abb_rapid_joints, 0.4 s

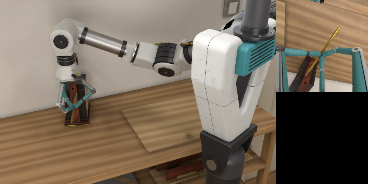R joints 56 -1 -43 68 -144 111 172, 576 89 143, 0 -1 -100, 63 77 -1, 3, tips 0 -11 167, 5 4 168, -5 3 168. Torso joints 499. Base. Camera -394 725 878, 61 -61 -50, -71 -70 -1
MoveAbsJ [56.3,-1.0,-43.2,67.5,-144.1,111.1,172.0], vmax, fine, tool0;
g_MoveTo 3.0;
Set_thumb [0.0,-10.9,166.8];
Set_index [5.4,3.6,167.6];
Set_middle [-5.3,3.2,167.8];
Set_torso [499.1];
Set_base [0.0,0.0,0.0];

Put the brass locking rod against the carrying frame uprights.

MoveAbsJ [59.2,-1.2,-45.8,63.0,-141.4,107.9,172.0], vmax, fine, tool0;
g_MoveTo 0.0;
Set_thumb [0.0,-7.6,165.4];
Set_index [0.6,0.5,164.6];
Set_middle [-0.3,0.3,164.7];
Set_torso [500.0];
